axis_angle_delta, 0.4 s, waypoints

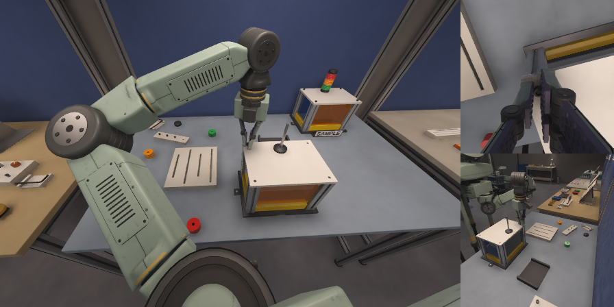R 581 -175 185, 0 0 -100, -47 -88 0, 6. Base. Camera 234 -21 500, 69 -19 -70, -27 -96 0

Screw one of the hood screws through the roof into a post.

position: 0.1 0.0 0.0; rotation: 0.00 0.00 -1.00 55.6; gripper: 0.5
base: 0.0 0.0 0.0
